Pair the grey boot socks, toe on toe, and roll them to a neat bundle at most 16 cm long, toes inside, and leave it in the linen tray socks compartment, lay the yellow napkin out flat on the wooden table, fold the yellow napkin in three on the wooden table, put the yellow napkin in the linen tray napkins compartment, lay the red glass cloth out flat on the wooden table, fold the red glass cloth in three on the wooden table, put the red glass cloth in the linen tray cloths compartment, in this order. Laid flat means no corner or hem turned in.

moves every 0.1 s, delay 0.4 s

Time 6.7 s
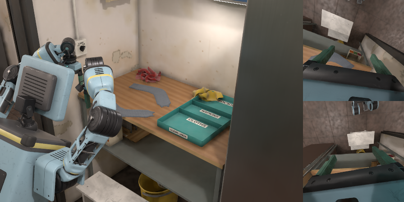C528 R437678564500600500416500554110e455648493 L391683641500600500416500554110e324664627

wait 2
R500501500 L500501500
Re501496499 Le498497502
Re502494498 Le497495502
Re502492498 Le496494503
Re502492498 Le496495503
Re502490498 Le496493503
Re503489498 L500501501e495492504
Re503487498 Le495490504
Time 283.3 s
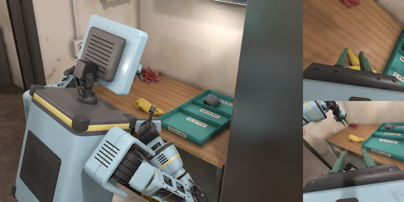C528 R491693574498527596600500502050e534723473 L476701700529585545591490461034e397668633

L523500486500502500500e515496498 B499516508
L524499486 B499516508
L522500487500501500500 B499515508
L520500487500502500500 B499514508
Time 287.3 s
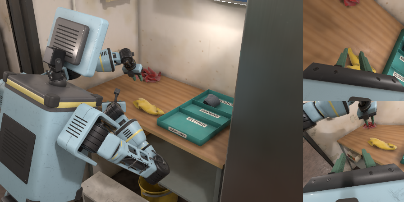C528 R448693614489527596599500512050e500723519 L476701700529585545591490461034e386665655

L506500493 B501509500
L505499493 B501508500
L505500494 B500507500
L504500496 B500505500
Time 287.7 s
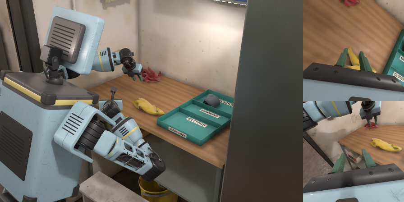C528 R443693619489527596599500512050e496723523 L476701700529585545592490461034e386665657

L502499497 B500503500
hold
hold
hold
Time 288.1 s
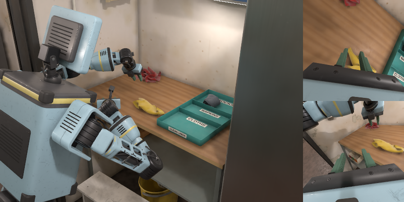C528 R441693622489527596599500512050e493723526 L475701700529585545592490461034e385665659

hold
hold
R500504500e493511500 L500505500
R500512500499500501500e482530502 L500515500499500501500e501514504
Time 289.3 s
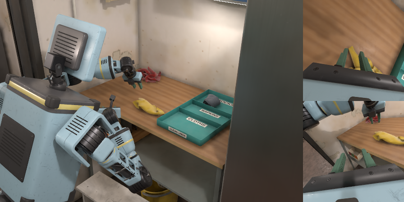C528 R440709622487530595599504512050e482744526 L475715700528586544592490461034e385678662

R500512500e500515507 Le500513503
L500499500
hold
hold
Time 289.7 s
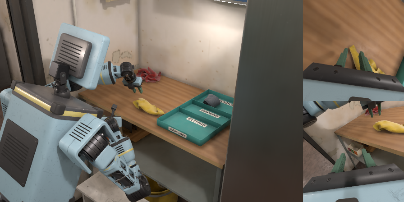C528 R440722622486532594599507512050e480756525 L475722700528585544592490461034e385688665

hold
R503498501498501499500 L500500501500503501500
R507495501497501497500 L499498501501506501500
R511491501496501495500 L498496501501509501500
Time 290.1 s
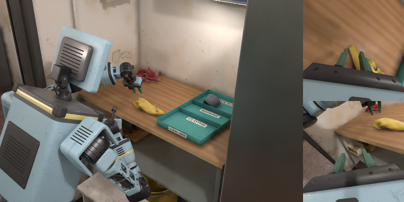C528 R440724622486532594599508512050e481760526 L475722700529585545592489461034e385691666

R514489500495501494500 L498496501502513502503
R516488501494501494500 L498494501502515502500
R517488503493501493500 L497494501502516502500
R518488504493501493500 L496495501502517502500
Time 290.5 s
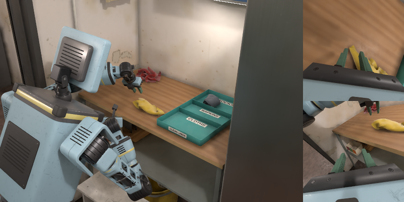C528 R442722623488536593599505511050e482758529 L475721700530585544589491456034e384691666

R519489504493501493500 L496495500502517503503
R520491505493501492500 L497496499502517503495
R520492506493502492500 L498496499502517502500
R519493506493502492500 L496497499502516502500
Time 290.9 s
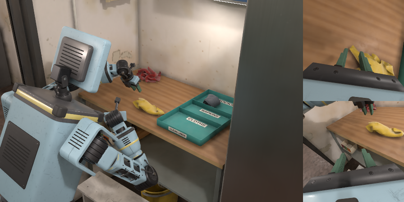C528 R450717623494545589599496509050e488751537 L474719700537584539577495436037e380691668

R519493507493501493503e516474507 L496497499502516502500
R520494507494501493500 L496498498502517503500
R520495508494501492496e517472505 L497498498502517503500
R519496509493502492500e519468504 L497499497502517503500
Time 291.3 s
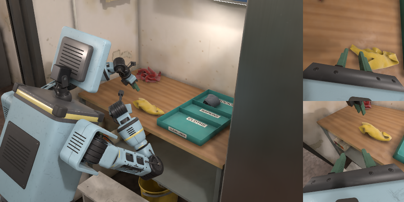C528 R457713625500553585599486508050e495741543 L473717700542585532560500420032e376690670

R519496509493502493500e516468503 L496498497502517502500
R519496510493501493500 L496498497502517502500
R519498510493501493500 L496500496502516503500
R519498510493501493500 L496499497502516503500
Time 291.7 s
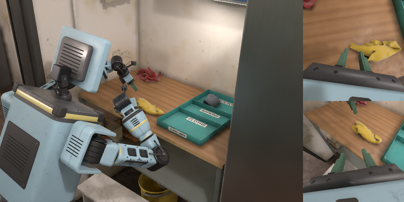C528 R467710629510562578596474509049e501730546 L471716699546586522535505407032e373690671

R519499510493501492500e506478504 L496499497502517502500
R519500511492498493500e509473501 L496500497501516500500
R520500512491495494503 L496501496500515499500
R520502513489493495500 L496502495499515498500
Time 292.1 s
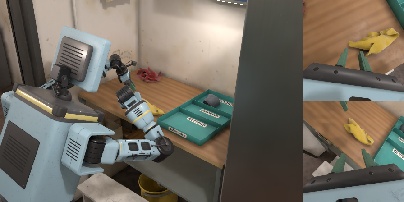C528 R475709634518568571593465510049e506719549 L469715697547587513510509401032e372690671

R520503514488491496497 L496501494499514497500
R521506515488489496500 L496503494498513496500
R521507515488489496500 L496504493498514496500
R522508516487489495500 L495505492498514496500
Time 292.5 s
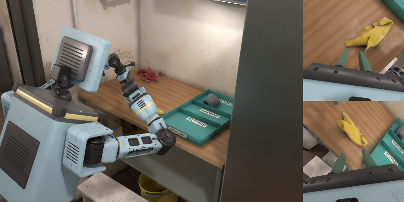C528 R484709639523575562588457519052e509709550 L468715696549587503486511402032e370690672

R523510518487489495500 L494505492498514496500
R522511519488490496500 L494506491498514496500
R522512518488490496503 L495506491498513496500
R521511517489490496500 L495506491498512496500
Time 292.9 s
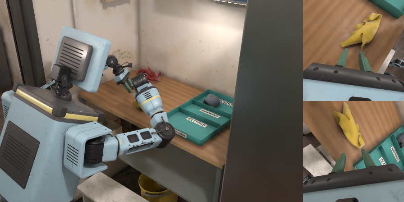C528 R493712645519584550581458541048e508703554 L466717693553584490466510406032e368693673

R518510516490491496495 L495505492498511496500
R514509513492494497500 L496504493498509497500
R510507509495496498500 L497504495499506499500
R506504504498498498505 L499502497500503500500
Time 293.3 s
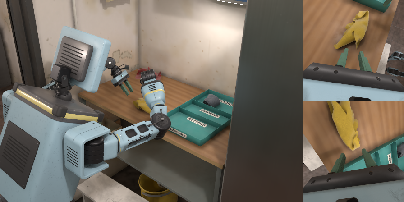C528 R502716653517591538572462558051e503696562 L464719689555581478450510414032e365697673

R502500501499499499500
hold
hold
hold
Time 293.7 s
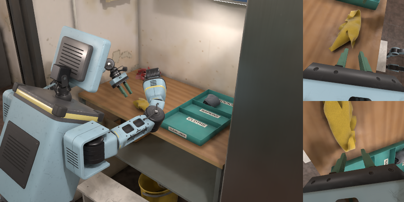C528 R508720658518594528563467570046e497691569 L462721687555578469440511421032e364700673

hold
L503502499
L505505499500501500503
L507508499
L509510498500500500497
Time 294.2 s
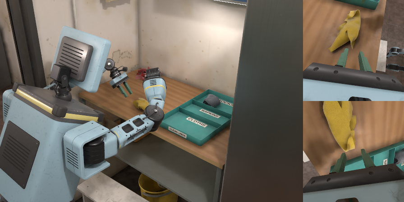C528 R508720659518594528562467571046e496691570 L462721686554578468439511422032e365700673

L511512497
L512514496
L512514495
L511514495
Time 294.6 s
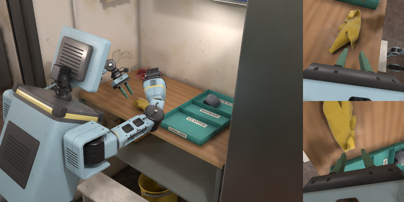C528 R508720659518594528563467571046e496691570 L464723686554578468438511422035e367700672

L510513495
L508512495500500500503
L506509496
L504506497500500500495
